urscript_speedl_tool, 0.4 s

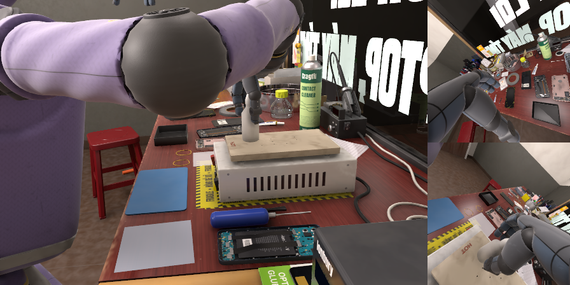R 59 173 650, 0 100 0, -26 0 97, 45, tips 17 8 106, 26 69 107, 7 69 107. L -200 -59 938, 0 100 0, -66 0 -75, 83, tips 17 11 104, 26 -92 107, 7 -92 107. Camera 315, -2 34 94, 100 6 0

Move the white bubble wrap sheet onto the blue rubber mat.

speedl(in_tool([-0.001, 0.001, -0.010, 0.00, 0.00, 0.00]), a=5) # right
rq_move(100) # right
set_thumb([0.000, 0.009, 0.000]) # right
set_index([0.000, 0.003, 0.000]) # right
set_middle([0.000, -0.004, 0.000]) # right
speedl(in_tool([0.000, 0.000, 0.000, 0.00, 0.00, 0.00]), a=5) # left
rq_move(0) # left
set_thumb([0.000, 0.000, 0.000]) # left
set_index([0.000, 0.000, 0.000]) # left
set_middle([0.000, 0.000, 0.000]) # left
